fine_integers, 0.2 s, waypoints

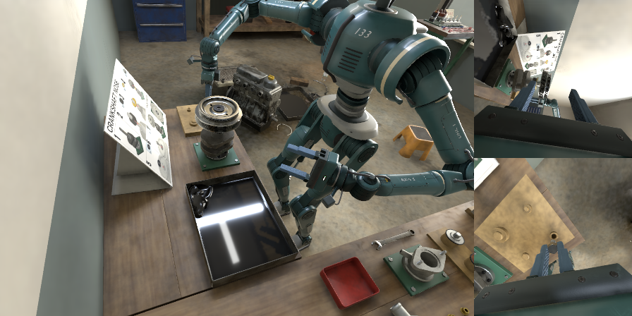R 485 -298 97, 0 1 -100, -44 -90 -1, 18. L 415 266 222, 73 -68 0, -3 -2 100, 66. Base. Camera 766 667 699, -31 -64 -70, -93 34 11
48482,-29767,9739,-30516,7147,-18,1777,41489,26626,22202,14862,6141,6677,6596,0,0,0

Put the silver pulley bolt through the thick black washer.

48705,-28481,14939,-30974,4868,126,48,41471,26629,22227,14863,6138,6680,6596,-1,0,0
